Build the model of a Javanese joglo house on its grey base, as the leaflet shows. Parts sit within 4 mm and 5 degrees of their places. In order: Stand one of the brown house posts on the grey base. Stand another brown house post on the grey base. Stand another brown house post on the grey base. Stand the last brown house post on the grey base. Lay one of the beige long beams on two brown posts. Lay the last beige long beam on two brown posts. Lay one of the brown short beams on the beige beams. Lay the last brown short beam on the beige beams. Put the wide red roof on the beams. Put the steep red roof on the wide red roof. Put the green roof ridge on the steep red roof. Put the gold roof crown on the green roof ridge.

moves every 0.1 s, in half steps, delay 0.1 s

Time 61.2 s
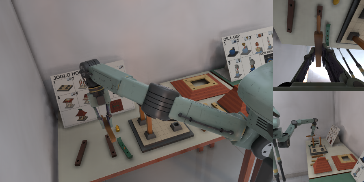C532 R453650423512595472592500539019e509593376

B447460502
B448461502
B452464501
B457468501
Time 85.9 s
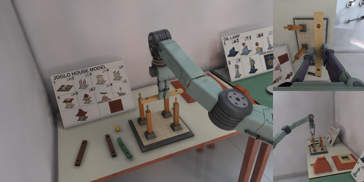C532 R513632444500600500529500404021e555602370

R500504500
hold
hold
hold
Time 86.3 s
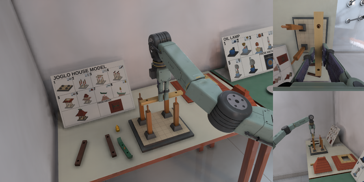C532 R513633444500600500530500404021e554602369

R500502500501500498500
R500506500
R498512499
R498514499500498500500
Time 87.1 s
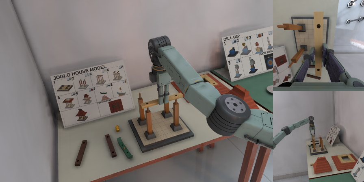C532 R513638444500600500530500405021e553604368

R499526497
R498526499501500498500
R502520501
R503516499
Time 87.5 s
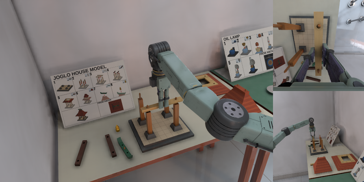C532 R513643444501600500530500405021e552607366

R501508498
hold
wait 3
R500502500500500500519
hold
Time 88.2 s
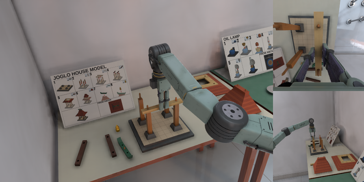C532 R513644443501600500530500405021e551608365

hold
hold
hold
hold
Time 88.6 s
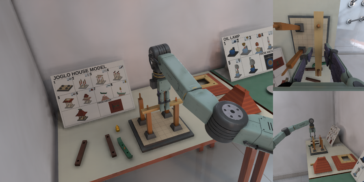C532 R513645443501600500530500405040e551608365

hold
hold
R502486501
R502468501
R501432503
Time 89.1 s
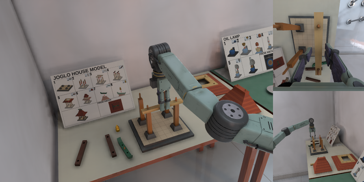C532 R513643443501600500530500405040e552608366

R507406505500504500491
R544414519501514498500
R584446531501526498500
R608476542500542496500
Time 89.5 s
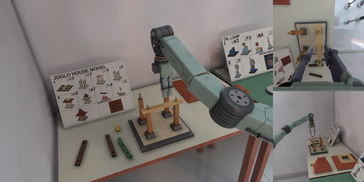C532 R519626446502600501524500403032e556600371

R617498541499556493500
R617520543499562491500
R614536544498564490500
R606552543498566490500e505516530
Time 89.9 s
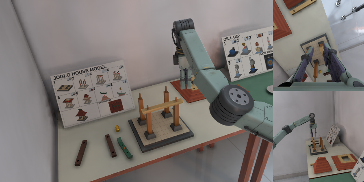C532 R544627455506600499483500401031e557600373

R599566538496566490500e505520530
R596578534496568490500e504526536
R596588536495566491500e509526541
R598594535494566493500e512532549
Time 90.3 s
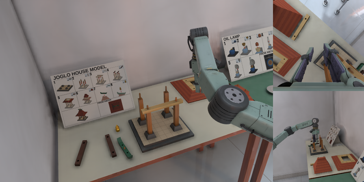C532 R565641463510599491438499421031e558604380

R599592533494566493500e519528553
R595588538494558493500e527520559
R589586540495548496500e533526566
R577572535496532498500
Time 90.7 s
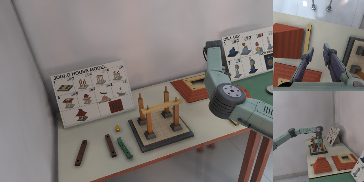C532 R586661471508598482410500456031e562610392

R563558525498518499500
R546540515
R527524507
R512510503
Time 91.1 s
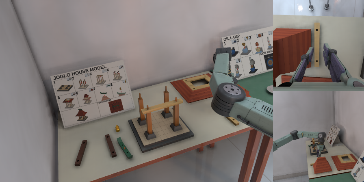C532 R598672476506598480405499467031e567615402

hold
hold
hold
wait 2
R499512497
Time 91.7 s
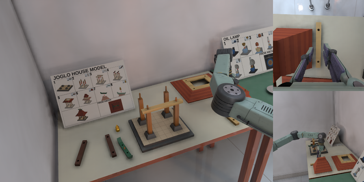C532 R599673476506598480406500467031e567616402

R499528497501502498500
R499544497
R499554497
R501550498
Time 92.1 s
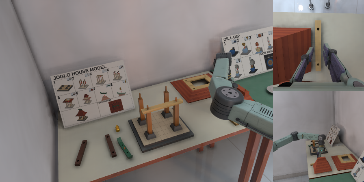C532 R599680475507598480405500468031e566619402

R501538498
R500522500
R499512502502500501469
R502506501
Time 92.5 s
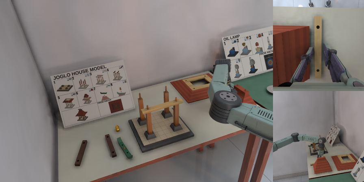C532 R599687475507598480405500468031e565623402

R501506498
hold
hold
hold
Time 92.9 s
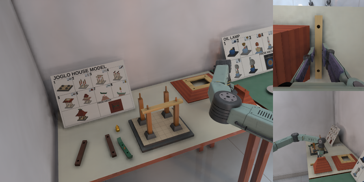C532 R599687475507598481405500468022e565623401

R500500500
R498490499
R498472499
R502436501
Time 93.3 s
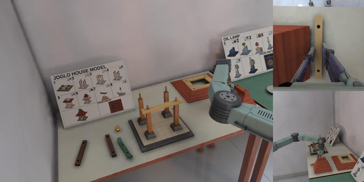C532 R599686475507598481405500468021e565623401

R504402502
R501378503
R498370504
R498368504
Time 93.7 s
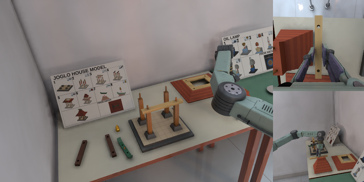C532 R599664476507598481405500468021e567614401

R500370500
R503372499e535436508
R504386500e537442509
R502418501
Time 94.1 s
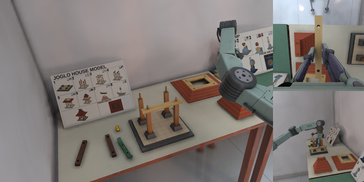C532 R599637476507598481405501468021e573601402

R500454500
R497482501
hold
R500500500
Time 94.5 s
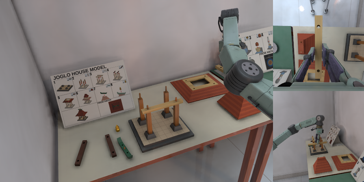C532 R599627476507598481405500468021e577595403

hold
B501501500
B504504500
B509510500
B516517500
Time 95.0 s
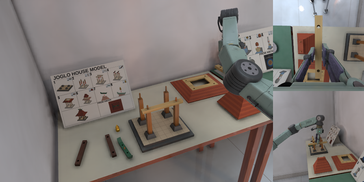C532 R598627476507598481405500468021e577595404

B523524499
B528529499
B532533499
B535537500
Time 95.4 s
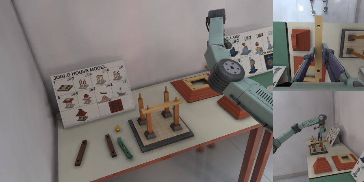C532 R584627481507598481405500468021e565595408

B537539500
B538540499
B539541499
B537539499
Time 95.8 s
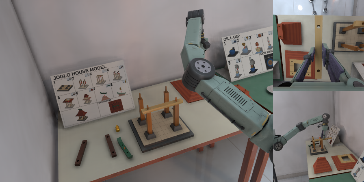C532 R562627488507598481405500468021e543595415

B533535499
B530531499
B525526499
B520521500
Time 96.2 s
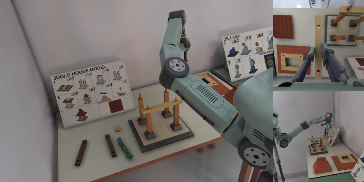C532 R543627495507598481405500469021e523595422

B513515500
B507508500
hold
hold
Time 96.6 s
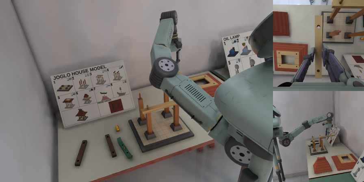C532 R536627497507598481405501469021e514595425

hold
hold
R496500498
R488500488500498500500
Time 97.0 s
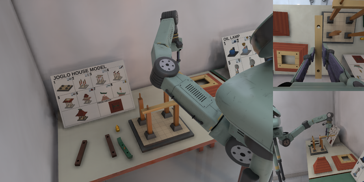C532 R536627497507598481405500469021e514595424

R476502475500494500500
R461500464500472500500
R452498459500448500500
R455498462500438500500
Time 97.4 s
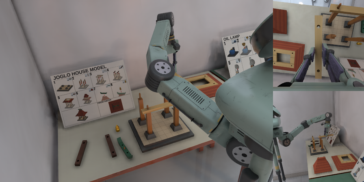C532 R530628491509598482411500455021e509595419

R464500468498436499500
R467498471498436499500e475486446
R467498471500436500500e477482441
R465498470500434500500e479484437
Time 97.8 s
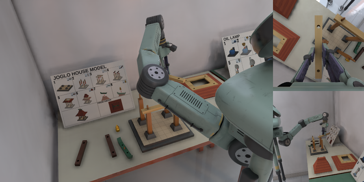C532 R522627484516598488441500419021e502593407

R465502470500434500500e474500442
R465502470500434500500e473510445
R464500472500434500500e475508444
R461500469499436497500e477514447
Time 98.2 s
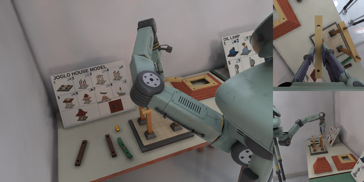C532 R514628478519598497486500401021e497592394

R461500469499438497500e479512446
R457506467500452500500
R460510466499470502500
R476516479500486500500
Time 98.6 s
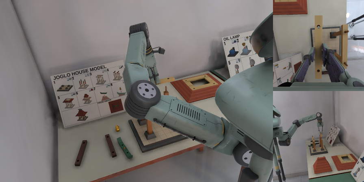C532 R506628471519598505526500403021e493594382

R490516494
R498510499
hold
hold
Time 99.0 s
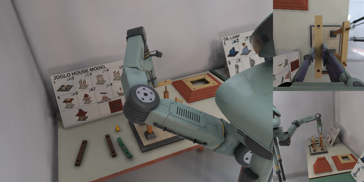C532 R504631469519598506529500404021e491595378

R500500500
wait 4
R503498499
hold
hold
hold
R502504501
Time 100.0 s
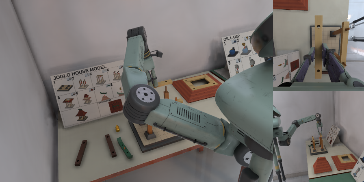C532 R504631469519598506529500404021e491595378

R502508501499498502500
R502510501
R502510501
hold
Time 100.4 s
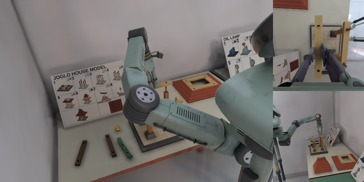C532 R504632469518598506530500405021e491595378

R500502500
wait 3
R497502501
R497504501
R497510501501500498500
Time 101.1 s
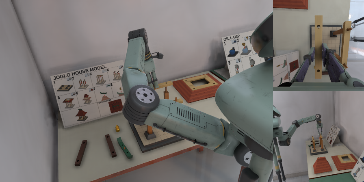C532 R504633469518598506530500405021e491596378

R499516502
R499522502
R500526500
R500528500
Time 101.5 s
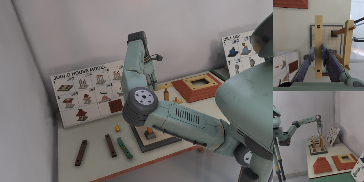C532 R504636469519598506530500405021e490598378

R500528500
R501524498
R501516498
R500508500
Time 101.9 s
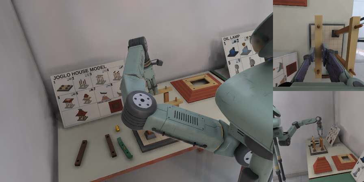C532 R504642469519598506530500405021e489600377

hold
hold
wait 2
R500502500500500500519
hold
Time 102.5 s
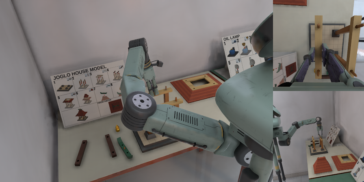C532 R504643469519598506530500405021e489601377

hold
hold
hold
hold
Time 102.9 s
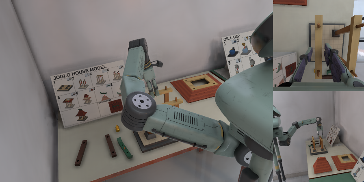C532 R504643469519598506530500405041e489601377

hold
hold
R500488500
R500470500
R502434501
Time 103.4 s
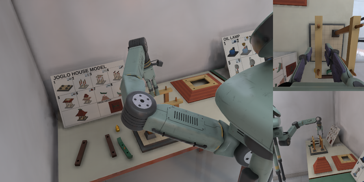C532 R504641469519598506530500405040e489600377

R497408497499498502506
R463414480499492502500
R421440461497484501500e511472472
R393468449497472503500
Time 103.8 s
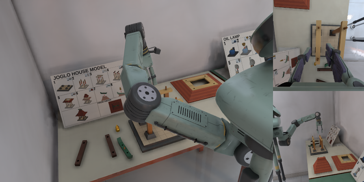C532 R499625467518598507534500406046e492594378

R387490449498464506500
R387510449497458507500
R390524448495454507500
R394542447493452506500
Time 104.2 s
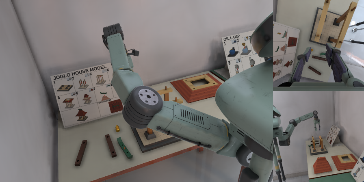C532 R475623456513599509558500419046e492591369

R399558447493454506500
R403570451495456507500
R403578451495454507500
R408580455493454506500
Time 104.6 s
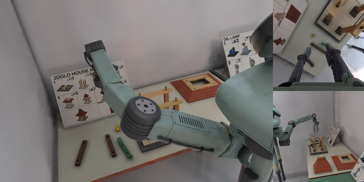C532 R453636444506599508583499444046e490596362

R411580459491454505500
R412584457491454505500
R412584457492454503500
R412584457494460504500
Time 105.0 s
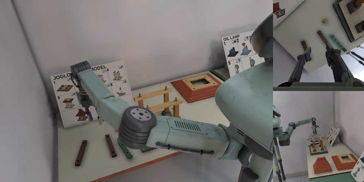C532 R434654435502600503597499474046e488603361

R416582463495470502500
R425572467497480503500
R437560474499490502500
R459538483499496502500
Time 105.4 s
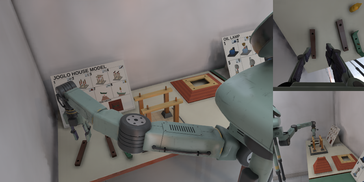C532 R417670426501600500600499495046e484613366

R477520488
R491508496
hold
R499500502
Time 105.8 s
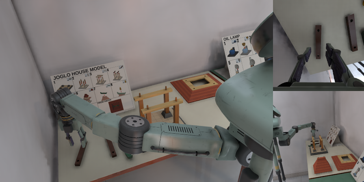C532 R412674424500600500600500496046e484617369

hold
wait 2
R499512502
R499526502
R499544502
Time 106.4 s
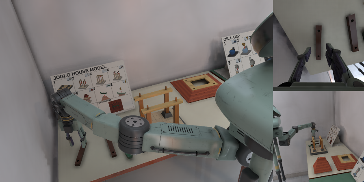C532 R412676424500600500600500496046e483617369

R497554501
R498552499
R500540500
R502524501
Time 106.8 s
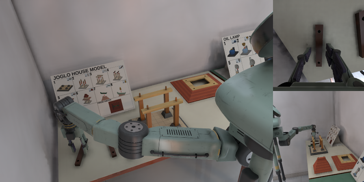C532 R412686425500600500600500496046e483622369

R502514501500500500460
R500506500500500500460
R498502499500500500460
R498500499500500500460
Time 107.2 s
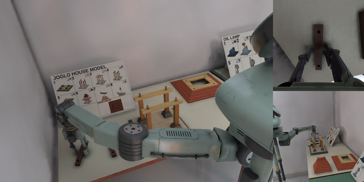C532 R412689425500600500600500496039e482624369

R500500500500500500465
hold
hold
hold
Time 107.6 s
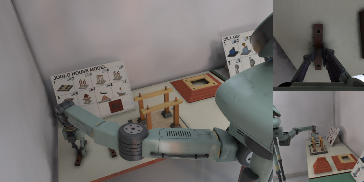C532 R412689425500600500600500496022e482624369

hold
R500492500
R500480500
R501458498
